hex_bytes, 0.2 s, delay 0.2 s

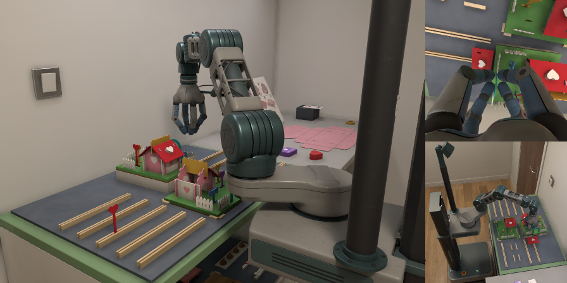R -83 296 1209, -1 100 1, -93 0 -36, 15, tips 0 -17 158, 17 0 158, 0 17 158, -17 0 158. Base. Camera 470, 0 27 96, 100 0 0

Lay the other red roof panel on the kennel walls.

6DE76D98B7B18568C0CA4800800800800800800800800800800800800800800800
